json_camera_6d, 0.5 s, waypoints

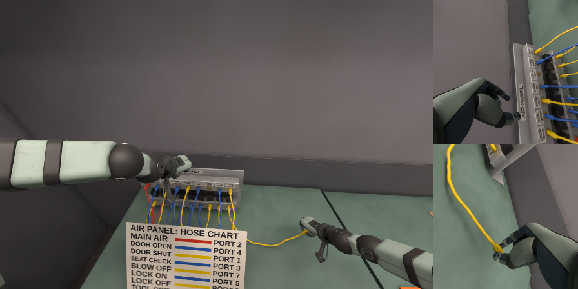R 402 394 659, 19 72 67, -41 -56 72, 4, tips 13 26 105, 14 47 106, 6 38 53, -9 36 47. L -131 107 531, -28 50 82, -71 46 -53, 17, tips 12 -19 105, 13 -60 105, 5 -36 62, -8 -34 55. Base. Camera 1598, 0 -82 -58
{"right": {"position": [0.402, 0.394, 0.659], "rotation": [-0.892, 0.413, -0.184, -0.408, -0.560, 0.721], "gripper": 0.004, "thumb": [0.013, 0.026, 0.105], "index": [0.014, 0.047, 0.106], "middle": [0.006, 0.038, 0.053], "ring": [-0.009, 0.036, 0.047]}, "left": {"position": [-0.131, 0.107, 0.531], "rotation": [0.644, 0.731, -0.223, -0.711, 0.465, -0.528], "gripper": 0.017, "thumb": [0.012, -0.019, 0.105], "index": [0.013, -0.060, 0.105], "middle": [0.005, -0.036, 0.062], "ring": [-0.008, -0.034, 0.055]}, "base": [0.000, 0.000, 0.000]}

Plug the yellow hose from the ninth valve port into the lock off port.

{"right": {"position": [0.250, 0.268, 0.620], "rotation": [-0.666, 0.709, -0.234, -0.699, -0.483, 0.528], "gripper": 0.000, "thumb": [0.015, 0.038, 0.102], "index": [0.016, 0.035, 0.102], "middle": [0.006, 0.038, 0.053], "ring": [-0.009, 0.036, 0.047]}, "left": {"position": [-0.132, 0.107, 0.531], "rotation": [0.645, 0.731, -0.224, -0.711, 0.465, -0.528], "gripper": 0.017, "thumb": [0.012, -0.018, 0.105], "index": [0.013, -0.060, 0.105], "middle": [0.005, -0.036, 0.063], "ring": [-0.008, -0.034, 0.054]}, "base": [0.000, 0.000, 0.000]}
